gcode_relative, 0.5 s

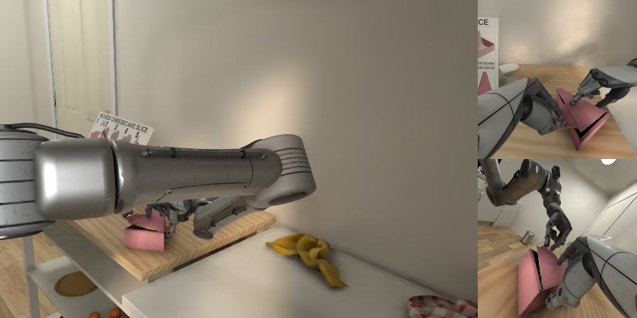R 628 13 58, 6 47 -88, 12 87 47, 45, tips 12 8 134, 16 91 136, 7 47 80, -11 43 71. L 597 101 83, 3 -57 -82, -100 -5 0, 0, tips 17 -41 134, 17 -60 135, 6 -47 80, -11 -43 72. Base. Camera -119 -632 527, 85 45 -27, 48 -87 6

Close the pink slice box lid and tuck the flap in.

T1 G91 G1 X3.3 Y-0.8 Z4.4 A9.0 B-1.5 C0.0 S23.8
T1 M100 (thumb) 0.0 8.4 -0.7
T1 M100 (index) 0.3 -7.9 -1.6
T1 M100 (middle) 0.0 0.0 -1.6
T1 M100 (ring) 0.0 0.0 -1.6
T2 G91 G1 X1.6 Y-11.7 Z-4.8 A0.0 B0.0 C0.0 S0.2
